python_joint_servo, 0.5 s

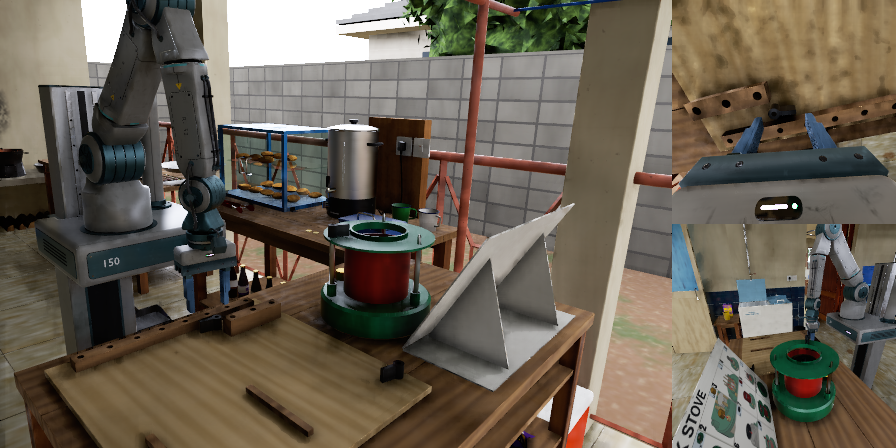R joints -4 32 4 142 -24 6 40, 364 43 876, 0 0 -100, -15 -99 0, 60. Torso joints 591. Camera 1156 -418 1279, -67 70 -26, 72 69 2
arm.servo_j([-0.073, 0.561, 0.075, 2.484, -0.418, 0.103, 0.707])
arm.gripper.move(0.060)
torso.move(0.591)

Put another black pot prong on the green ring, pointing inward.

arm.servo_j([-0.134, 0.645, 0.017, 2.463, -0.413, 0.035, 0.727])
